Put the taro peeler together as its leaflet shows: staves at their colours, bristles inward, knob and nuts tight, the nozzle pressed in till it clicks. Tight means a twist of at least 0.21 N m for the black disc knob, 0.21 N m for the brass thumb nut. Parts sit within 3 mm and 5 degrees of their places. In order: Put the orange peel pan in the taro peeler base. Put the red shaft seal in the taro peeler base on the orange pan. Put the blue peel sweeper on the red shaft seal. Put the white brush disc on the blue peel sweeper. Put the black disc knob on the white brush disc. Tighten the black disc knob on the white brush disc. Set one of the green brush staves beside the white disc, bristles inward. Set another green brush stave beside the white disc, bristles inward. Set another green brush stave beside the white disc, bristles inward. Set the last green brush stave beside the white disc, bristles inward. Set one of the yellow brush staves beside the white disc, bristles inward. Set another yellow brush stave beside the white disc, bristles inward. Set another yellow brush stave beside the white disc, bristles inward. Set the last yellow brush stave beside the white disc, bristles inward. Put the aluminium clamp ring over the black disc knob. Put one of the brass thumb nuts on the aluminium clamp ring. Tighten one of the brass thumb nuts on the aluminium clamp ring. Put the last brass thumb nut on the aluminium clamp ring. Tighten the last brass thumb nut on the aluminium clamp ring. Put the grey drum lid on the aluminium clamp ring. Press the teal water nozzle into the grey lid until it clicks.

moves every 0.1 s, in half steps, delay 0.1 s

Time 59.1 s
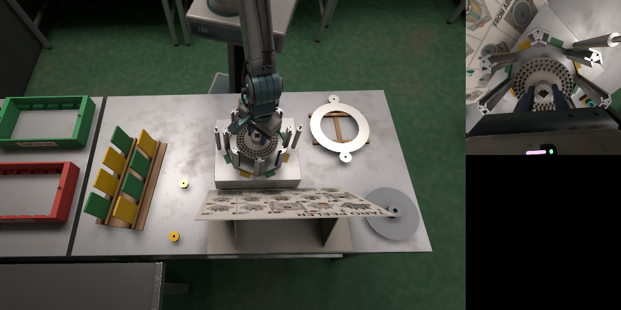C564 R511680347498600499428500569035e498555407

R498510501
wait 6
R497498499
hold
hold
hold
R499512503
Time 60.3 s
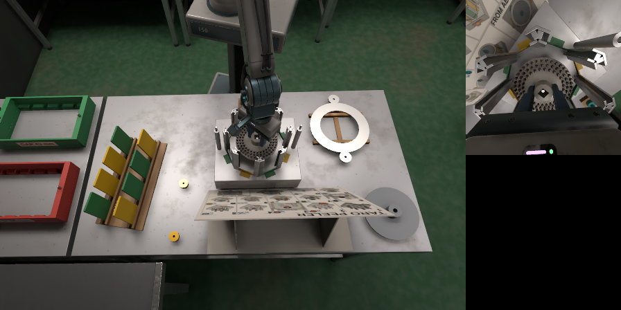C564 R511682347499600499428500569035e498556406

R499526504
R499528503
R499520503
R498510501
R498504501500500500515
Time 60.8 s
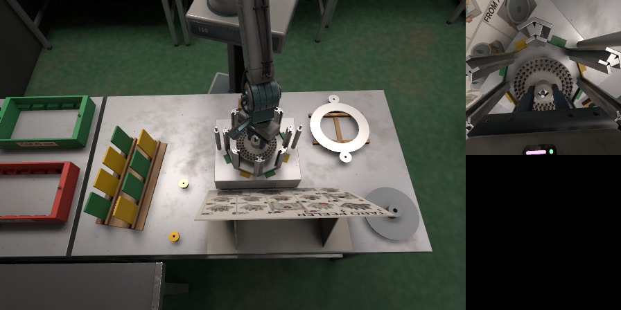C564 R511687347498600499428500569035e499558404

hold
hold
hold
hold
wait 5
R503464501500498500500
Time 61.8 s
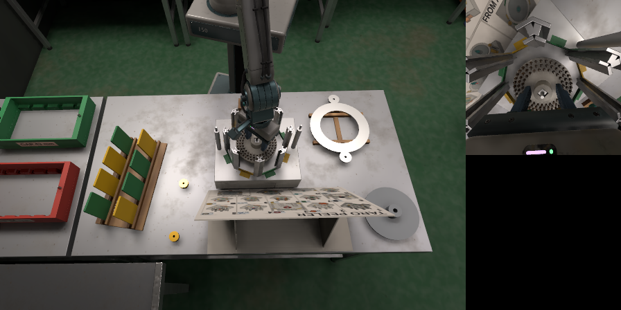C564 R510687347498600499428500569050e499559404

R504424505500494500500
R508394521500476500500
R514392539502456499500
R523408562502430499500
R528432581500412500500
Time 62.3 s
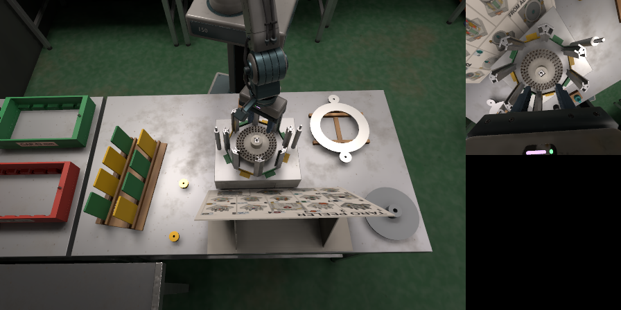C564 R513666353499600499415500552050e496547415

R531462591500402500500
R534486588500400500500
R535506583503400501500
R533520584503400501500
R532538586500400500500
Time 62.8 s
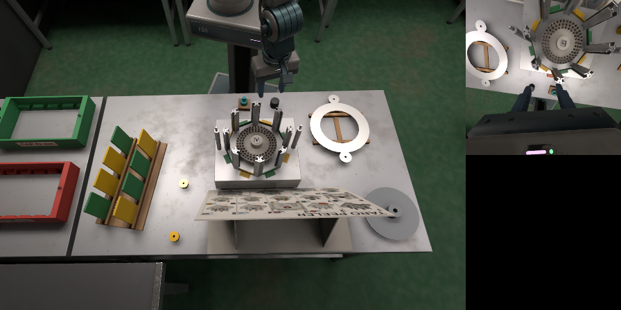C564 R524660376500600498406499467050e493536430

R531556585499400498500e497506486
R528576577502406499500e507522461
R525594568502416499500e528536443
R522612554500434500500e560552431
R518616543500454500500
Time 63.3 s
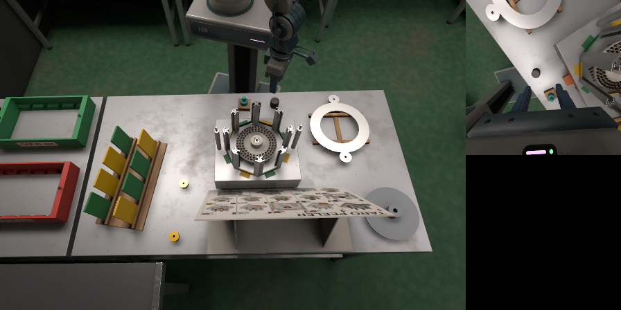C564 R531678398502600499461500408050e495540425

R509594524500476500500
R502562510500490500500
R498528501
R497508499
hold
